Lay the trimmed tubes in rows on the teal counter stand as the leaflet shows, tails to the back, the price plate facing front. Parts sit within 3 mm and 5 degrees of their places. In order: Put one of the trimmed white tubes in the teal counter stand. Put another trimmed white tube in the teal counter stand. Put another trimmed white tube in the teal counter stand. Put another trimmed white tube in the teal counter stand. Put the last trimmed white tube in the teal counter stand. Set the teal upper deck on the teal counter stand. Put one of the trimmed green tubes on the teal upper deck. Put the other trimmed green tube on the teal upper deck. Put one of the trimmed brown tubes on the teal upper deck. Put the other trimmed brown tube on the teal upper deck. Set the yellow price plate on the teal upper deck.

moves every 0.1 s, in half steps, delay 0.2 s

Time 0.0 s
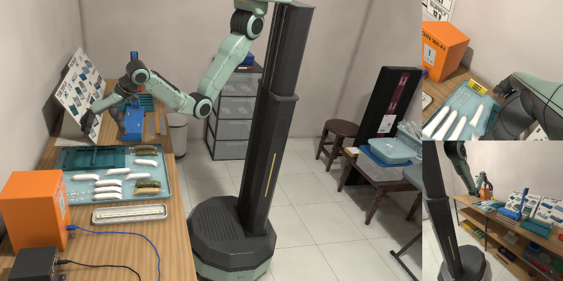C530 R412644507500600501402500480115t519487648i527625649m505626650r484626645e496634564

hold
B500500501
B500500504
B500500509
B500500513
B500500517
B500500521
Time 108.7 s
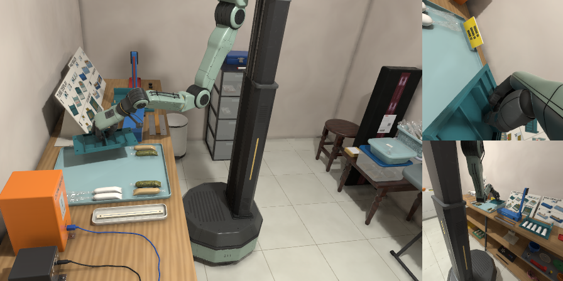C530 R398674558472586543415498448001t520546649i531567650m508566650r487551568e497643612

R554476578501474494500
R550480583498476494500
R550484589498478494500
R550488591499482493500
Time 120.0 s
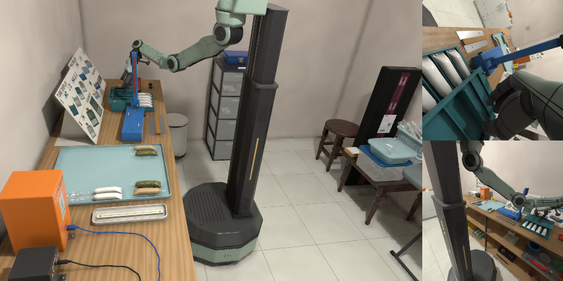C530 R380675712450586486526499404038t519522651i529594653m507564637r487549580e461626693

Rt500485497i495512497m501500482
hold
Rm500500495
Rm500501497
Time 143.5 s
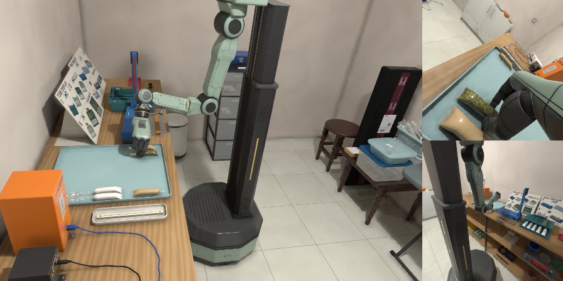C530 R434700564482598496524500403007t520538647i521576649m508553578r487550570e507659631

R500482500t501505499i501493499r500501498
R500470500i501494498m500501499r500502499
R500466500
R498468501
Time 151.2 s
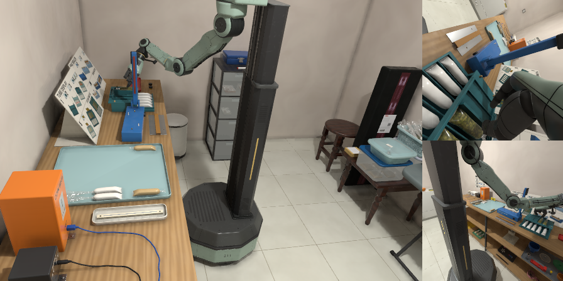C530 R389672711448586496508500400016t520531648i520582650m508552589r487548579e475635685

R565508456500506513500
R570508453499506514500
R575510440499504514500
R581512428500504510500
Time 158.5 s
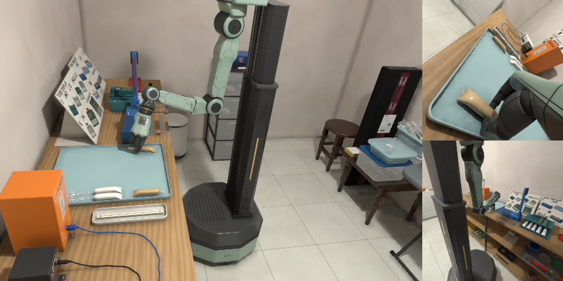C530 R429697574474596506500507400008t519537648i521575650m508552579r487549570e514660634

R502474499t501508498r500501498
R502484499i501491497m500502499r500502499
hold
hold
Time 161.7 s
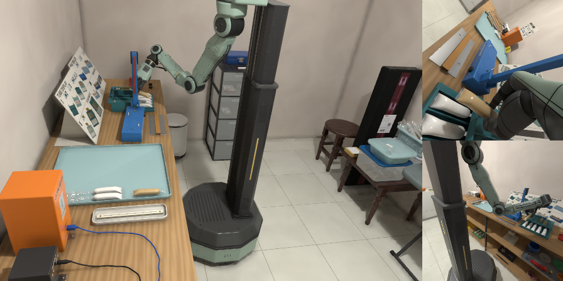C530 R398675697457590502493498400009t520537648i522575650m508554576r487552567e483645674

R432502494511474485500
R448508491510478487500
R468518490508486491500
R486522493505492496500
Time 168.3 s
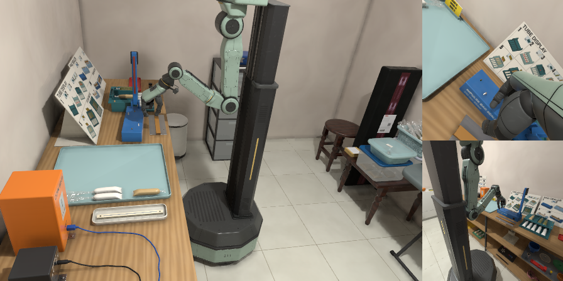C530 R437676616502599514402505480016t520532648i520581650m508552589r487548580e535660642

R513506409485532494500
R515506405485532494500
R515508399485534497500
R515510392483536498500
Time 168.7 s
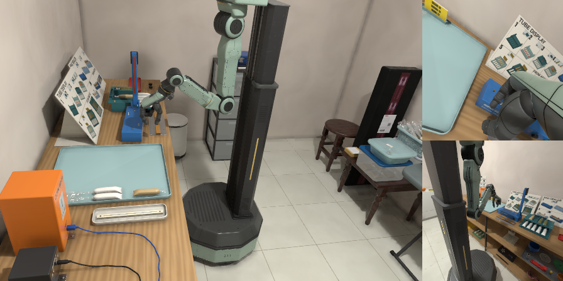C530 R440677595508600503400508505016t520532648i520581650m508552589r487548580e526661640

R513512390483536498500
R513514393484536500500
R513518393484536500500
R516522391484534500500
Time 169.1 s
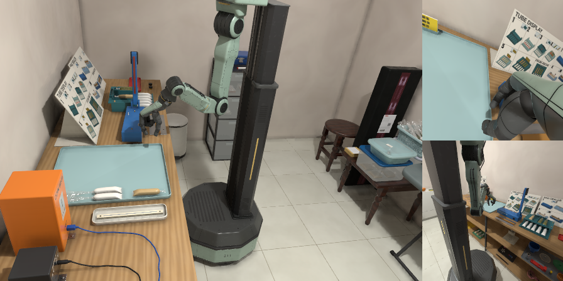C530 R444680568506599488407510534016t520532648i520581650m508552589r487548580e518660630

R515522389484534503500
R513518390483532504500
R513516393483532504500
R516516394485534504500
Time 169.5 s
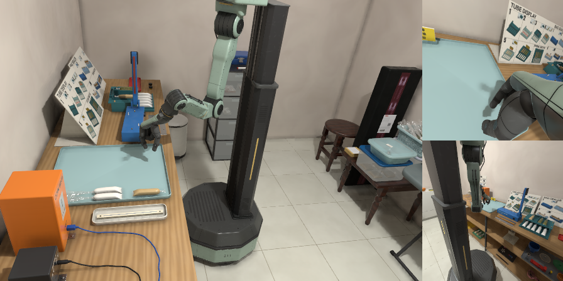C530 R446685546500597477417513554016t520532648i520581650m508552589r487548580e512657615

R520516398490536503500
R521512410494536502500
R522508417497536503500
R522502430498534501500
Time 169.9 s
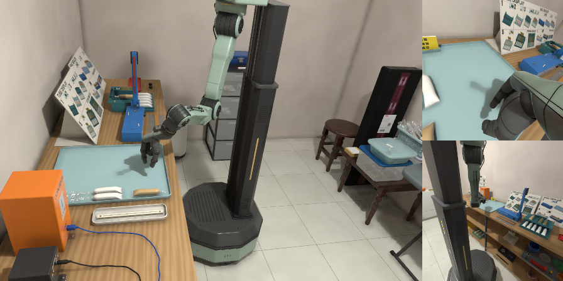C530 R450688522490595470434516573016t520532648i520581650m508552589r487548580e509650595

R521496444502532499500
R517494452505530496500
R517494455505530496500
R518500459503528495500
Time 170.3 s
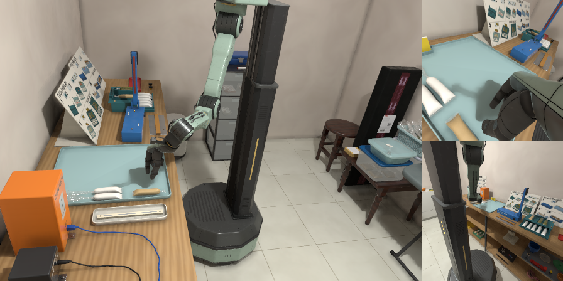C530 R454689508481595475455514588016t520532648i520581650m508552589r487548580e507638576

R518504465503524495500
R515508474503520495500
R510516487502512496500
R503518495
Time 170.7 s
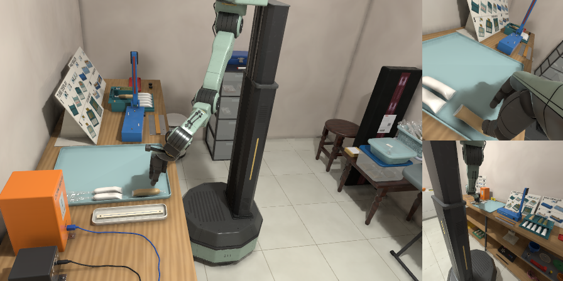C530 R458690499479596483477512597016t520532648i520581650m508552589r487548580e505623562

R502510499
R500502500500500500500
hold
R500500500
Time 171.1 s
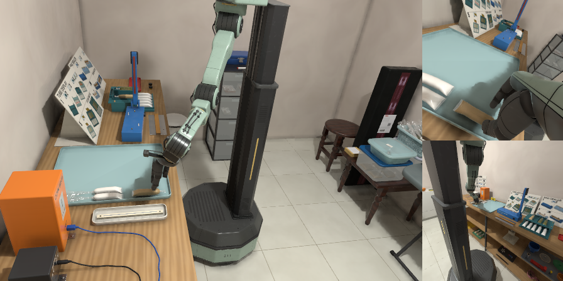C530 R459692498479597484479512597016t520532648i520581650m508552589r487548580e504621560

R500506500t500501500i500498500
R502516499500502500500t500504499i500496499m500500499r500500499
R503524497t499500500i500500501m500500501r499500500
R502524499500502500500t500502500i500498500m500500501r499500500
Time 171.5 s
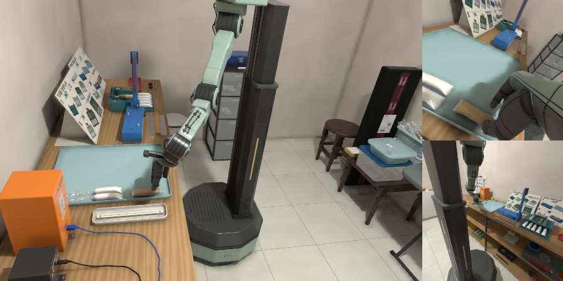C530 R459693498479597484479512597015t520532648i520580650m508552589r487548580e504620559

R500520500t500508499i501491498m500500498r500500498
R500516500499502498500t500500501i500499500m500501500r501500500
R501512502t500497501
Rt499495501i499505501m500500501
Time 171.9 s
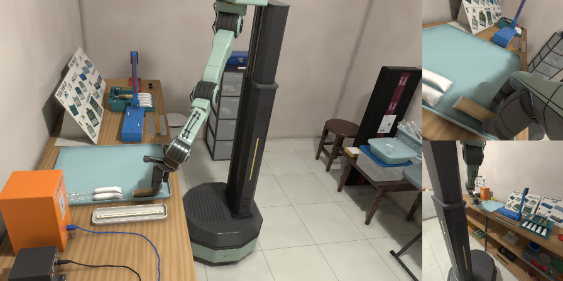C530 R459698498479597484481512597008t520537648i521575649m508552588r486548578e503616557

R498504501
Rt500499500
Rt500501500
R500494500
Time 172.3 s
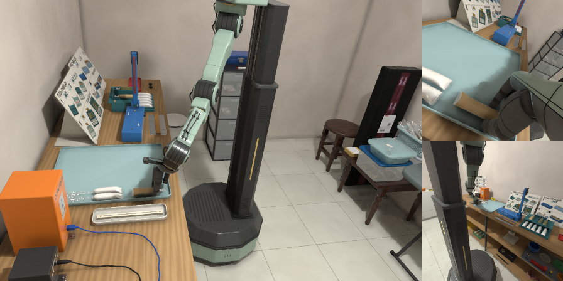C530 R459699498480597484481512597014t519532649i520578650m508553589r487548579e503616556

R500476500
R500462500
R501462502
R501472502
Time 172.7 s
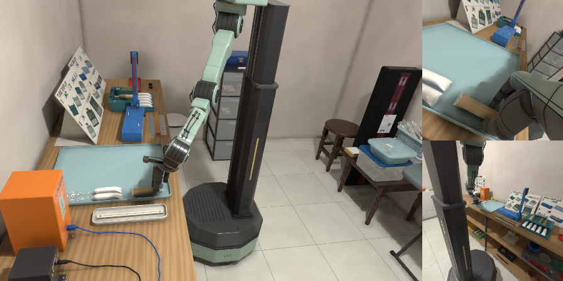C530 R459696498480597484481512597014t519533649i520579650m508553589r487548579e504619559

R502486499
hold
hold
hold
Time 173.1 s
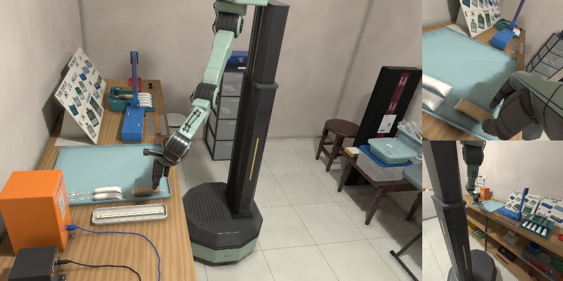C530 R460691498480597484481512597014t519533649i520579650m508553589r487548579e504620559

hold
hold
R497498500
hold
hold
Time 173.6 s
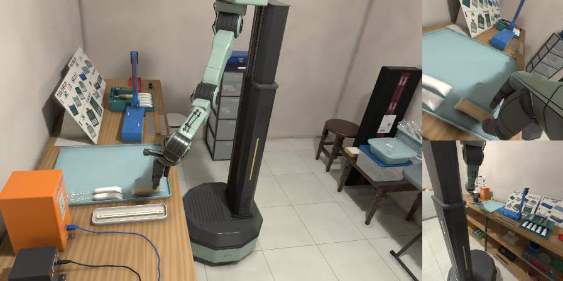C530 R460691498480597484481512597014t519533649i520579650m508553589r487548579e504620559

hold
R500512503t500498500i500502500
R498524507
R498532507500498500500
R497534505
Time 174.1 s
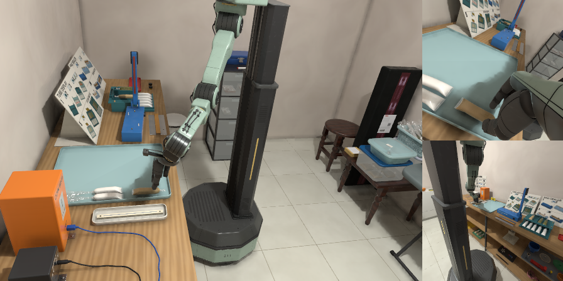C530 R459693498480597484481512597015t519532649i520580650m508553589r487548579e504620560

R498528504
R498518501
hold
R500506500
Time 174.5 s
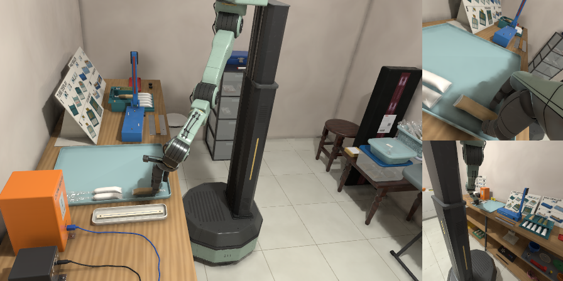C530 R459699499480597484480512597017t519531649i520581650m508553589r487548579e503619559

hold
hold
Rt500504500i500499500
R500504500t500507499i500495500
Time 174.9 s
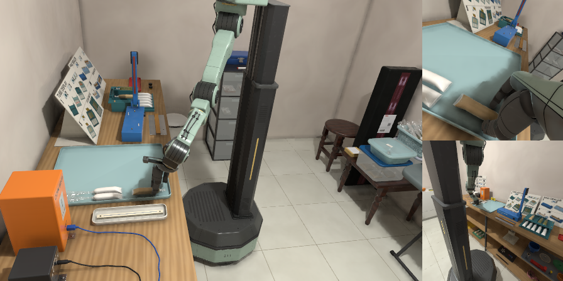C530 R459699499480597484480512597017t519531649i520581650m508553589r487548579e503618558

hold
Rt500505500i500495500
Rt500503499i500496499
Rt501510497i502489497m500500497r500500498
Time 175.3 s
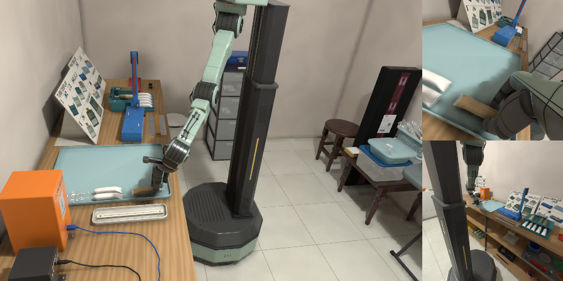C530 R459699499480597484480512597010t519536649i520578650m508552589r487548579e503619558

Rt502517494i503482494m500500496r500500496
Rt502519494i503481494m500500496
Rt502519494i503481494m500500496r500500496
R500502500m500500496r500500497
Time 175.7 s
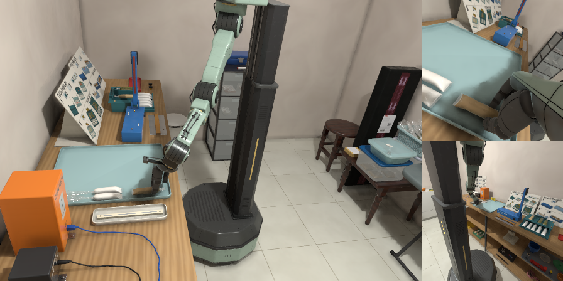C530 R459700499480597484480512597008t520538648i521577650m508553586r487548576e503619558

Rm500500496r500500497
R502500499m500500496r500501497
R500500497
Rt501515496i502484495m500500497r500501497
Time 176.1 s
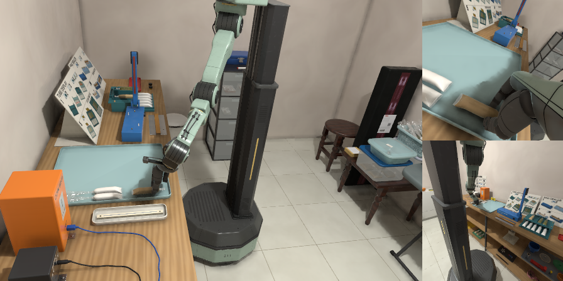C530 R459700499480597484480512597007t520538648i521576650m508553580r487549572e503619558

R500498500t501509498i502490497m500500497r500501497
R501494502t501507499i501492498m500501497
R501486502r499501498
R501476502t501508498r499502499
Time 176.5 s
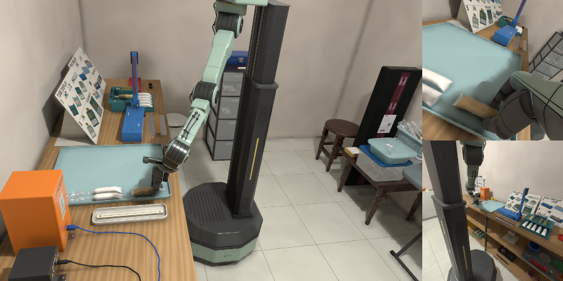C530 R459699499480597484480512597008t519538648i521577650m508553577r487550569e503619559

R498468501
R498470501
R500476500
R500488500
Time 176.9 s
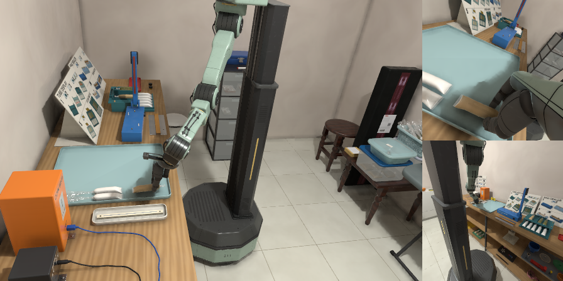C530 R459693499480597484480512597009t519537648i521577650m508554576r486552567e504622561

R500496500
hold
hold
R495490507500490503500
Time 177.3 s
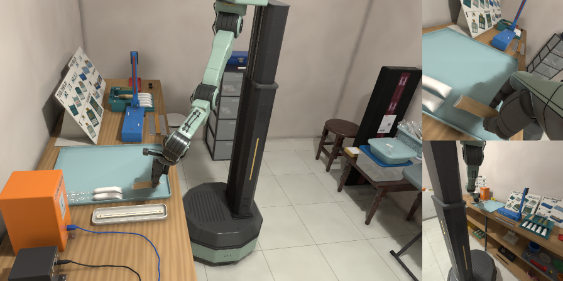C530 R459691499480597484480512597009t519537648i521577650m508554576r486552567e504622561

R490482516497478505500
R486488527494474505500t501509498i502490498
R482498535494470505500t501511497i502488497
R482502538495468507500t501513496i502486496
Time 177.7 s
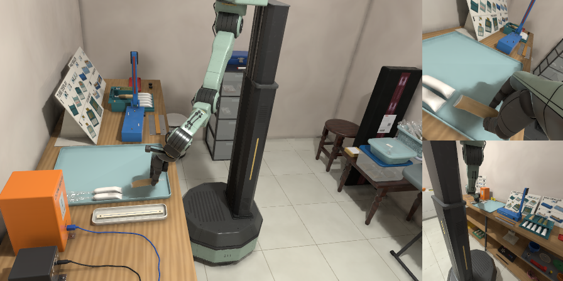C530 R457689502480596479467514593009t519537648i521577650m508554576r486552567e506632569

R482504538495470507500t502515495i502485495
R481504547495468504500t502517495i503483494
R480504558495462504500t502519494i503481493
R479504566495460504500t502516495i503483495
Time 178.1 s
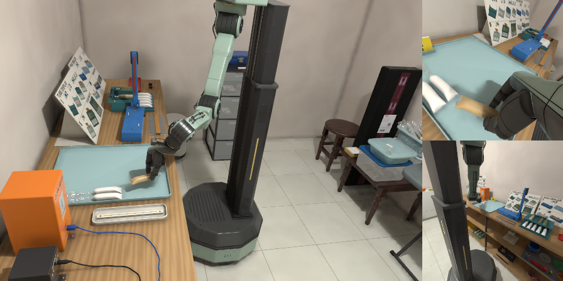C530 R453689510484594471445516582008t520538648i521576650m508554576r486552567e509645586

R480498576498462501500t502518494i503481494
R483488589503464500500
R482482601504468499500
R480480607507468499500
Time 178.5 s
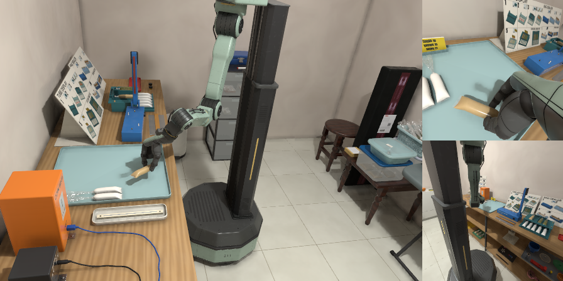C530 R449688527493594466423516561008t520538648i522576650m508554576r486552567e512655608

R481480612510468500500
R484480612510470500500
R484482612510468500500
R485482614510468500500
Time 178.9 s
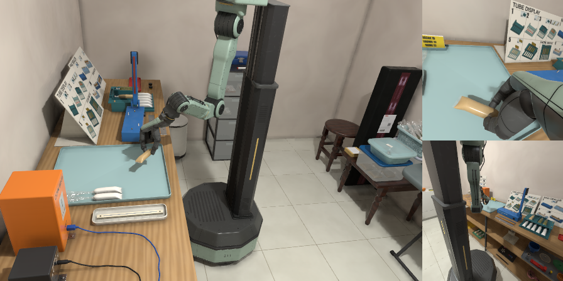C530 R445684552502596471410514541008t520539648i522576650m508554576r486552567e517660627

R485482611510468502500
R486484605510468502500
R485488598510470502500
R486488590508474504500
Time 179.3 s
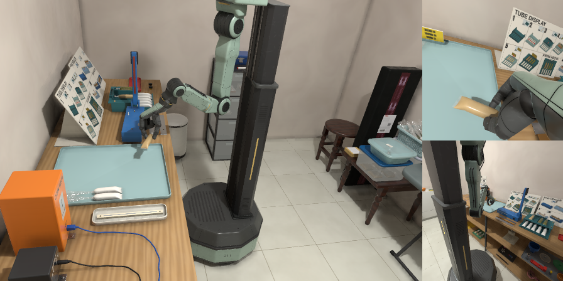C530 R442679580509598480402512515008t520539648i521576650m508554576r486552567e526661640

R485488585508476504500
R486488584508476504500
R488490583508476504500
R488492583508476506500
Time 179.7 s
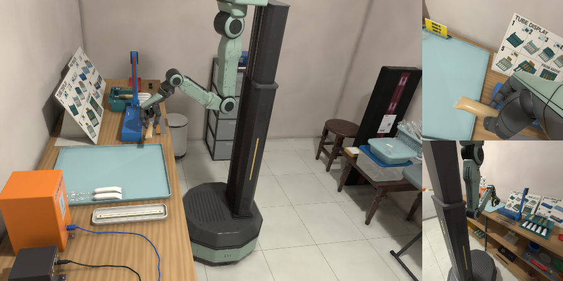C530 R439677597510598486400509498008t520539648i521576650m508554576r486552567e533660642

R489492581508478506500
R491492580506480508500
R491492580506480508500
R492492579506480508500
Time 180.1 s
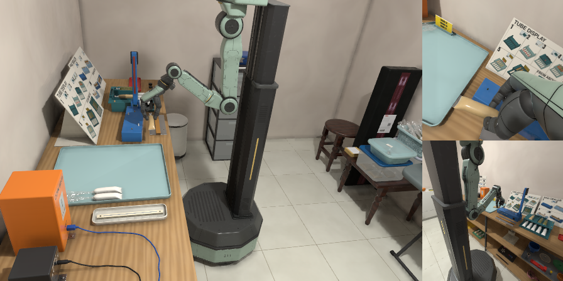C530 R437675616507599492402505481008t520539648i521576650m508554576r486552567e536660640

R494494578505480509500
R495496579503482510500
R495496579503482510500
R495496579503480510500
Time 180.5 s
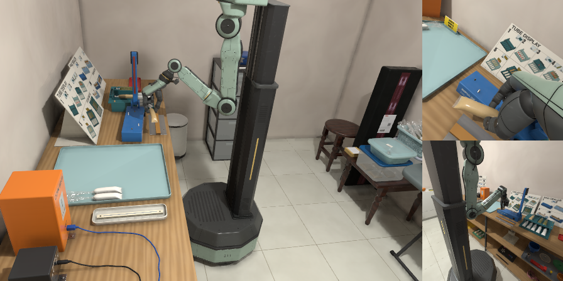C530 R435674634500600495406498466008t520539648i522576650m508554576r486552567e534660636

R494498580503480510500
R488498585502480512500t503518495
R483498592501478514500
R481498599500474513500
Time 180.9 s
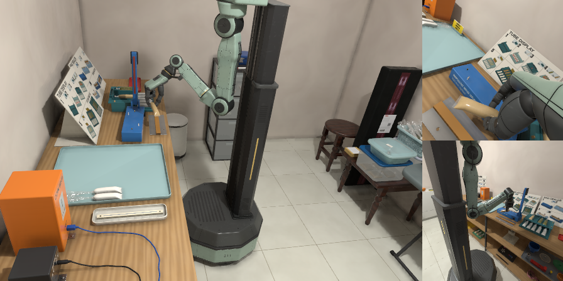C530 R433673652491599495413490452008t520539648i522576650m508554576r486552567e527661637

R479496603500472513500
R470496605499472511500
R460496606499470508500
R448494597502470506500
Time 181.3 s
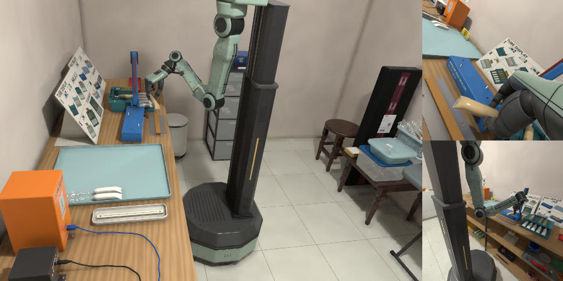C530 R427672675482598491427480435008t520538648i522576650m508554576r486552567e512659651

R432492584505474503500
R422492569507476499500
R421494555510476497500
R420496545512476495500
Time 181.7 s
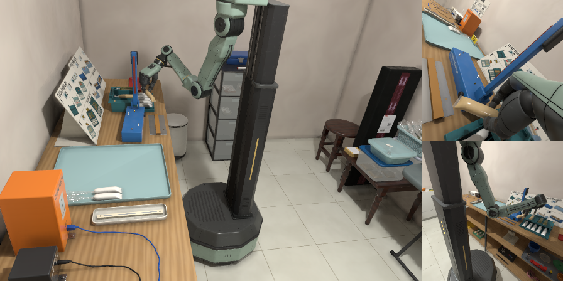C530 R413671694481598489443480420008t520538648i522576650m508554576r486552567e493650671

R426496536512476495500
R434496526513474494500
R440496521513472494500
R443494516515468496500
